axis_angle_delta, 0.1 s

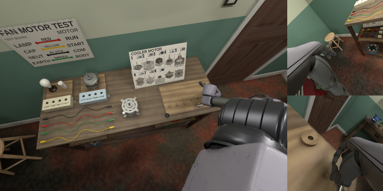R 9 -679 38, 0 0 -100, -56 -83 0, 0, tips 15 35 108, 21 54 110, 5 44 64, -12 42 57, -28 39 52. L 265 414 197, 0 0 -100, -99 -14 0, 96, tips 15 12 123, 26 -105 124, 5 -106 125, -16 -106 122, -40 -102 103. Base. Head -57 65. Camera 193 -51 953, 23 -35 -91, -84 -54 0

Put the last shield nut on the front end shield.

right position: 4.0 3.1 0.5; rotation: 0.00 0.00 1.00 24.0; gripper: 0.0; thumb: 0.1 0.4 -0.2; index: 0.0 -0.5 -0.3; middle: 0.0 0.0 0.1; ring: 0.0 0.0 0.0; little: 0.0 0.0 0.1
left position: 0.0 0.0 0.0; thumb: 0.0 0.0 0.0; index: 0.0 0.0 0.0; middle: 0.0 0.0 0.0
base: 0.0 0.0 0.0
